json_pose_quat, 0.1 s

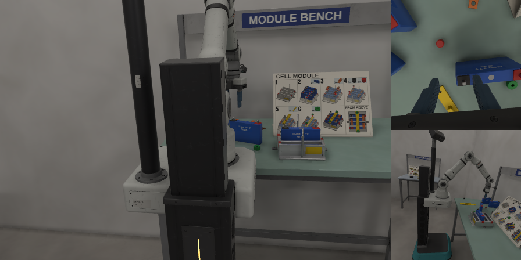R 597 -22 159, -1 0 -100, -41 -91 0, 50. Base. Camera -898 -154 532, 93 20 -31, 19 -98 -6
{"arm": {"position": [0.597, -0.022, 0.159], "rotation": [0.002, 0.977, -0.212, -0.003], "gripper": 0.050}, "base": [0.000, 0.000, 0.000]}

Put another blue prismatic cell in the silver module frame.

{"arm": {"position": [0.631, 0.031, 0.158], "rotation": [-0.001, 0.995, -0.095, 0.001]}}
